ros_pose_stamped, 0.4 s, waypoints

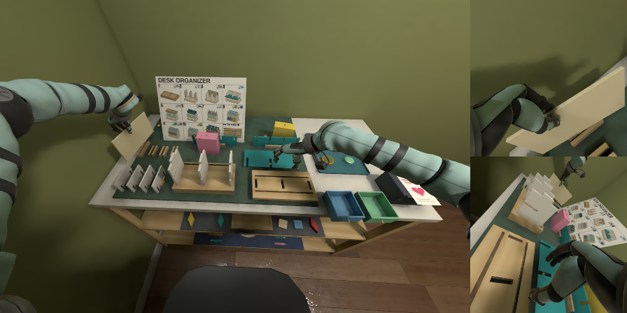R 510 -169 912, 0 0 -100, 50 87 0, 54, tips 12 6 104, 17 73 105, 3 73 105. L 630 476 951, 17 0 -99, -2 -100 -1, 1, tips 12 -31 105, 20 -43 106, 3 -46 105. Base. Camera 137 3 1377, 65 3 -76, 4 -100 0
right_pose: {position: {x: 0.5096, y: -0.1695, z: 0.9120}, orientation: {x: 0.259, y: 0.966, z: 0.002, w: 0.001}}
right_gripper: {position: 0.0544}
right_thumb: {thumb_x: 0.0124, thumb_y: 0.0058, thumb_z: 0.1042}
right_index: {index_x: 0.0174, index_y: 0.0727, index_z: 0.1051}
right_middle: {middle_x: 0.0029, middle_y: 0.0729, middle_z: 0.1052}
left_pose: {position: {x: 0.6298, y: 0.4756, z: 0.9508}, orientation: {x: -0.996, y: 0.009, z: -0.086, w: 0.003}}
left_gripper: {position: 0.0009}
left_thumb: {thumb_x: 0.0125, thumb_y: -0.0312, thumb_z: 0.1045}
left_index: {index_x: 0.0196, index_y: -0.0434, index_z: 0.1057}
left_middle: {middle_x: 0.0030, middle_y: -0.0458, middle_z: 0.1048}
base: {forward: 0.0000, left: 0.0000, turn_left: 0.000}

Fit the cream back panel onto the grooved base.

right_pose: {position: {x: 0.5089, y: -0.1694, z: 0.9123}, orientation: {x: 0.259, y: 0.966, z: 0.002, w: 0.001}}
right_thumb: {thumb_x: 0.0126, thumb_y: 0.0061, thumb_z: 0.1042}
right_index: {index_x: 0.0175, index_y: 0.0720, index_z: 0.1055}
right_middle: {middle_x: 0.0031, middle_y: 0.0724, middle_z: 0.1052}
left_pose: {position: {x: 0.6169, y: 0.4440, z: 1.0074}, orientation: {x: -0.989, y: 0.110, z: -0.094, w: -0.007}}
left_gripper: {position: 0.0000}
left_thumb: {thumb_x: 0.0146, thumb_y: -0.0495, thumb_z: 0.0971}
left_index: {index_x: 0.0168, index_y: -0.0316, index_z: 0.1008}
left_middle: {middle_x: 0.0035, middle_y: -0.0415, middle_z: 0.1031}
base: {forward: 0.0002, left: -0.0001, turn_left: 0.000}
